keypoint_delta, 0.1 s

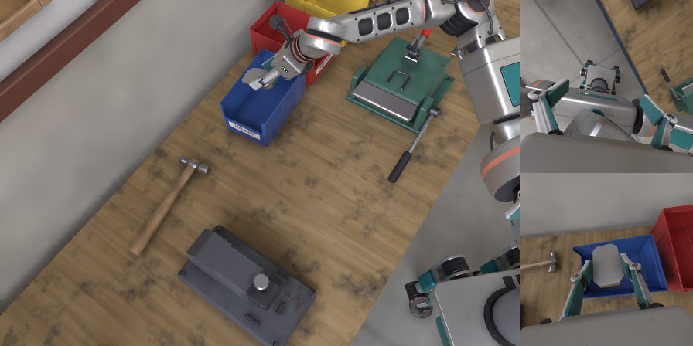R -64 877 766, -57 77 30, 47 1 88, 59. L 352 638 171, 0 100 0, -15 0 99, 144. Camera 1062, -7 88 47, 100 8 0

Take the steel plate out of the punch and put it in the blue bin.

R496503514504498520502498498 L500500500
